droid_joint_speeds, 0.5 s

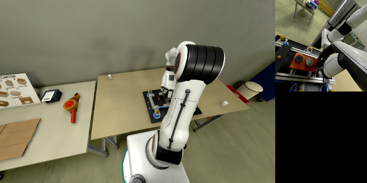R joints 23 19 102 -43 117 135, 415 -186 135, 1 0 -100, -96 29 -1, 29, tips 21 41 176, 34 92 178, 9 92 178, -14 58 84, -31 58 75. Torso joints 514. Base. Camera 17 141 725, 62 -12 -78, -19 -98 0

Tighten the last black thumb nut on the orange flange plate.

[-0.32, -0.25, 0.34, -0.39, -0.44, -0.66, 0.74, 0.000, -0.003, 0.000, 0.000, 0.000, 0.000, 0.000, 0.003, 0.000, -0.002, 0.001, 0.016, 0.001, -0.006, 0.013, 0.000, 0.000, 0.000, 0.000]
